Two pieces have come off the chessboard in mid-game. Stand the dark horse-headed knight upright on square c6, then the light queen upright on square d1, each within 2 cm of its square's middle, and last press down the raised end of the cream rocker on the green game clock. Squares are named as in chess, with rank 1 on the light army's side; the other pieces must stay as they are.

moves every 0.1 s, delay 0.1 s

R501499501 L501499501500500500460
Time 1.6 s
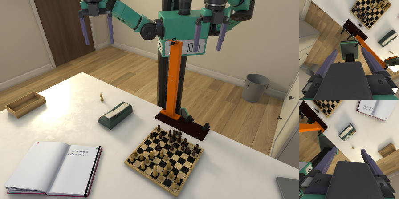C538 R451570428500600500401500486080e448544494 L552574420500600500401500485080e598547469

L499508499500498502460e504501500
L495522495500495506460e512505498
L493534490501492510470e517513494
L491543487502489512500e519521491
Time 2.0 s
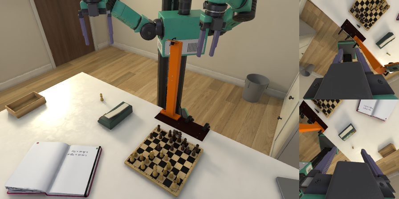C538 R451570428500600501401500486080e448543494 L551581418494600500402495480026e601548469

L490548485502488514500e519526489
L489550485503487514500e518532490
L488550485504487514500
L488549485504487514500
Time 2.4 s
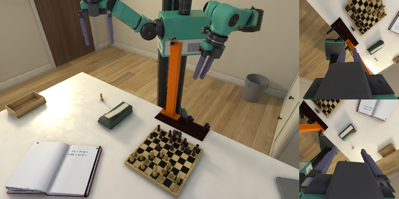C538 R451570428500600501401500486080e448544494 L546602411475597503410478462023e609559465

L488549485505486514500
R501499502 L489549484506486514500
L489550484506486514500e500530496
L489550485507485514500
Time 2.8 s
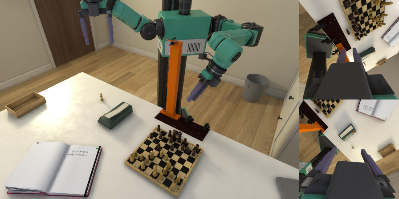C538 R451570428500600500401500486080e448544494 L540624404455589504426466442023e611573462

L489545486508486513500
L491540487507488511500
L493532490506491509500
L495524493504493507500
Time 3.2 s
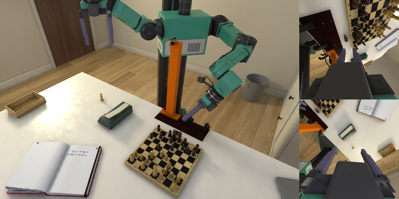C538 R451570428500600501401500486080e448544494 L535644398439579505445463425023e608586461

L497514496502496504500
L499505499
L501500501500499500500
hold
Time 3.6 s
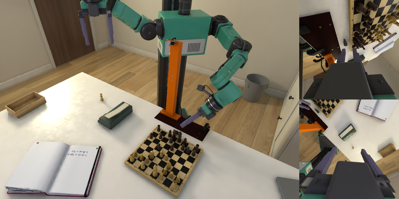C538 R451570428500600501401500486080e448544494 L534649396435576505451463422023e603591461

hold
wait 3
L501497502
hold
hold
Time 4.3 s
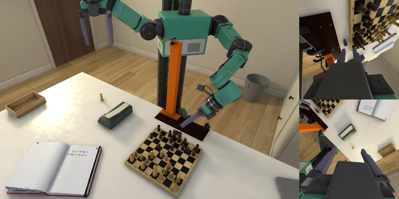C538 R451570428500600501401500486080e448544494 L534649396435576504451463421023e604591461

L500501502500500501494
L498509502500501501500
L496518502
L494522502500501500500
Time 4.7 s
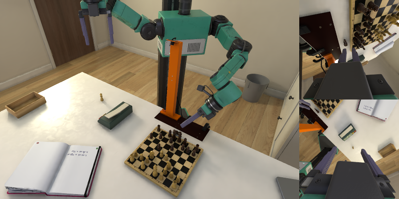C538 R451570428500600501401500486080e448544494 L534651396435576505451462422017e603592461

L495521501
L496516501
R501499502 L497512502
hold
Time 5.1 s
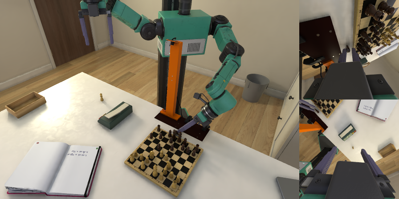C538 R451570428500600501401500486080e448544494 L531660396435575506450463422017e596596461

L501501501
hold
L500499502500500500483
hold
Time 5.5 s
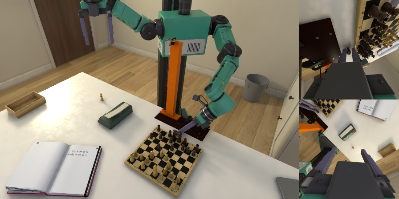C538 R451570428500600501401500486080e448544494 L531662396435576506450463422017e594597461

hold
hold
hold
hold
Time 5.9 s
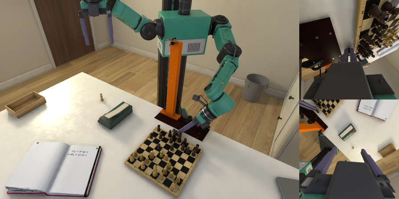C538 R451570428500600501401500486080e448544494 L531662396435576506450463422005e594597461

hold
hold
L501499503
hold
hold
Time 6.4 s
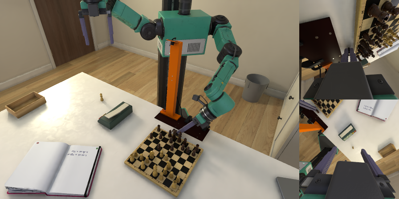C538 R451570428500600501401500486080e448544494 L531662396435576506450463422005e594597461

hold
L501484502
L501468502499500500500e518486496
L501458501497502500500e517481497
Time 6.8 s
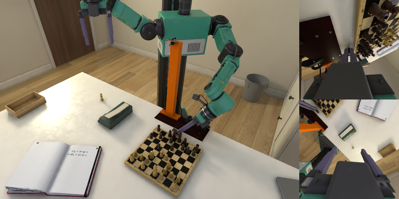C538 R451570428500600501401500486080e448544494 L531659396435576505450463422005e596596461

L499454500495504501500e512481498
L495458498489509503500e508485499
L492466496482514503500e505490499
L492478495479516503500e504494500
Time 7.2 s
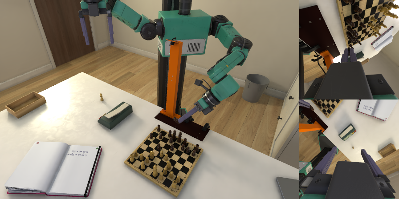C538 R451570428500600501401500486080e448544494 L530641395434575503445454430005e604588460

L492488495478517502500
L493494495477517502500
L493498495477517501500
L494499496477517500500
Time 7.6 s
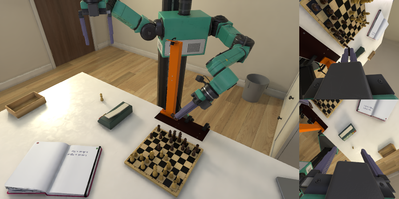C538 R451570428500600501401500486080e448544494 L526635393431572495433434464005e605587460

L493499497477518500500
L494498496477517500500
L494499496477517499500
L494498496477517499500
